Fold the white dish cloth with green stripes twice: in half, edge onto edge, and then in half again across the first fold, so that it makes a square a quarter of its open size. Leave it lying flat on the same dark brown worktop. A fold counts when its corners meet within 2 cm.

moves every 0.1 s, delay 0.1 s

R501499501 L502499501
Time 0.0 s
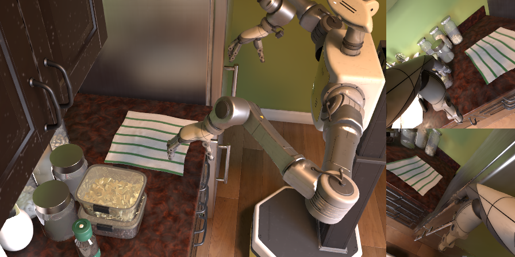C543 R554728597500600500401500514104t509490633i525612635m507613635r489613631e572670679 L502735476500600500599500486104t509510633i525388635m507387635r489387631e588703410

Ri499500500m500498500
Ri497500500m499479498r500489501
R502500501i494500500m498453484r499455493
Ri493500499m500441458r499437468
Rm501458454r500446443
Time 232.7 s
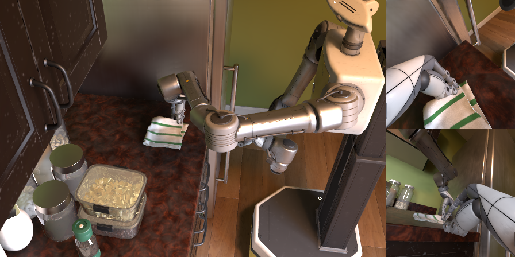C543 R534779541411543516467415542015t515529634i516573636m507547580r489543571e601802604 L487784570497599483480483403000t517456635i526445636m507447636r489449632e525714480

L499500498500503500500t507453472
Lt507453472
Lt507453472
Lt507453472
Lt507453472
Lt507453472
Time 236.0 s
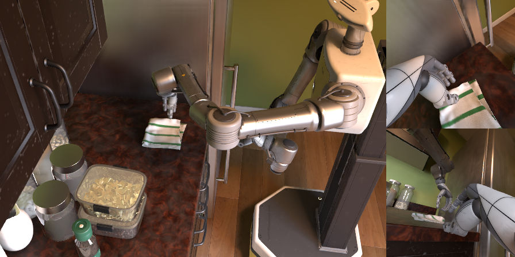C543 R534780541411543516467415542015t515529634i516573636m507547580r489543571e602801604 L480771566499599487499487401030t515472634i525426636m506426635r489426631e525707476

L489494489504482501500
L489495489503482501500
L490495489503482501500
L489495489504481501500
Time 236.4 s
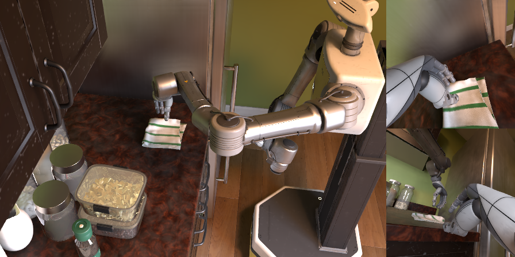C543 R534779541411543516467415542015t515529634i516573636m507547580r489543571e601802604 L474769561501600493526493404030t515472634i525426636m506426635r489426631e528706469

L489495489504481501500
L490495490503483501500
L492495491503486501500e504497491
L494496493503489501500
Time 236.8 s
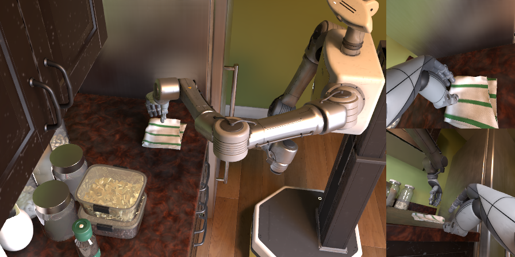C543 R534779540411543516467415542015t515529634i516573636m507547580r489543571e601802604 L469767556501600498550498414030t515472634i525426636m506426635r489426631e530706463

L496497495502491501500
L498498497501494501500
hold
hold
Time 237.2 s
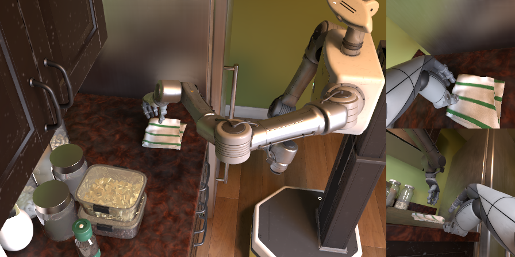C543 R534779541411543516467415542015t515529634i516573636m507547580r489543571e601802604 L467766554500600501560501420030t515472634i525426636m506426635r489426631e531705461

hold
L499501500499496499500
L497503498499492499500
L495505497499488499500
L493507495499484499500
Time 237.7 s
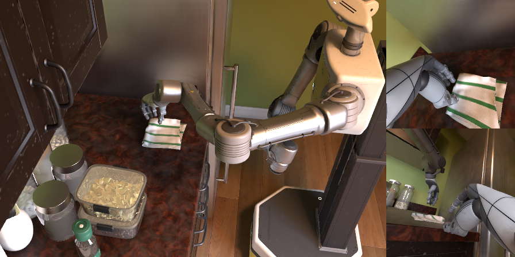C543 R534779541411543516467415542015t515529634i516573636m507547580r489543571e601802604 L466767553501600500564500424030t515472634i525426636m506426635r489426631e531705461

L492508494499482499500
L492508494499482499500
L492507495499482499500
L492507495498482499500
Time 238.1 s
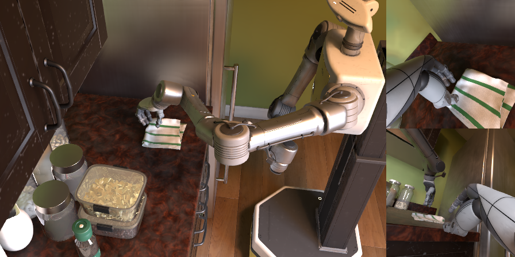C543 R534779541411543516467415542015t515529634i516573636m507547580r489543571e601802604 L463771551503600500581497442030t515472634i525426636m506426635r489426631e531708462

L492508495498482499500
L492508494499482499500e495503510
L492508494499482498500e495503512
L492508495498483499500
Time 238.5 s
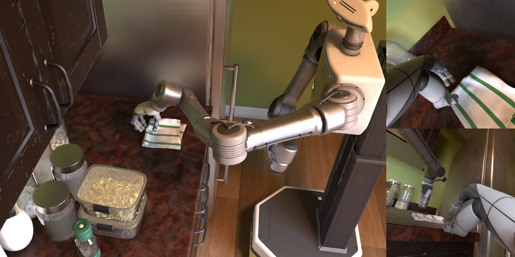C543 R534779541411543516467415542015t515529634i516573636m507547580r489543571e601802604 L459775548506600499594494466030t515472634i525426636m506426635r489426631e529711465

L495511496499487499500
L498514498499493500500
L499516499499497500500
L501515500
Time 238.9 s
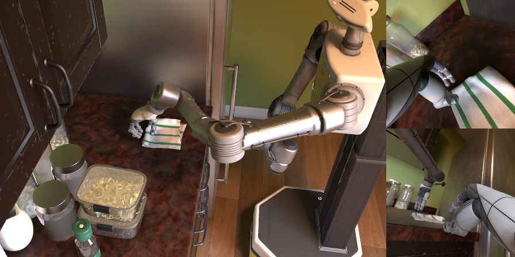C543 R534779541411543516467415542015t515529634i516573636m507547580r489543571e601802604 L456780546508600499598492485030t515472634i525426636m506426635r489426631e528714469

L502513501
L501509501
L501504501
hold
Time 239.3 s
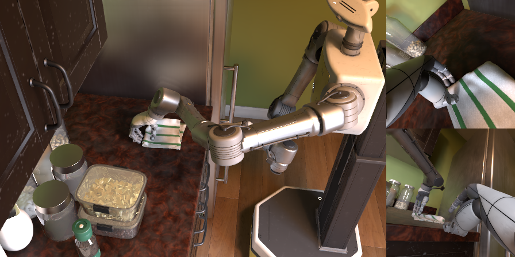C543 R534779541411543516467415542015t515529634i516573636m507547580r489543571e601802604 L456786546509600499599491486030t515472634i525426636m506426635r489426631e528718470

hold
hold
L500499501t501496500i500504500m500503500r500503500
L498499501500500499500t501495500i500506500m500504500r500505500
L498498501500500498500t501495500i500506500m500504500
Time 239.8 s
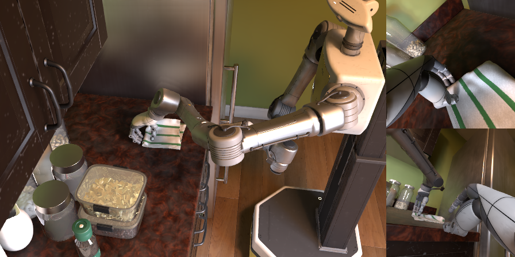C543 R534779541411543516467415542015t515529634i516573636m507547580r489543571e601802604 L456786546508600499599492486029t515472634i525426636m506426635r489426631e528718470

L498498502500500498500t501496500i500504500m500504500r500504500
L498498502499500498500t500497499i500502499m500501500r500505500
L498498502499500498500t501489497i499507498m500503499r500506500
Lt500499500i500501500m500502500r500501500
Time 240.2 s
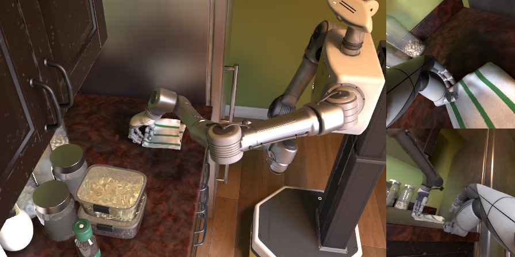C543 R534779541411543516467415542015t515529634i516573636m507547580r489543571e601802604 L454786546512599499598488486017t516466634i525433635m506432635r489433631e527717472

L501499501500500499500t500497499i500502500m500501500r500501500
L501499500t500493498i499504499m500502500r500502500
Lt499503501i500498500m500500501r500498500
hold
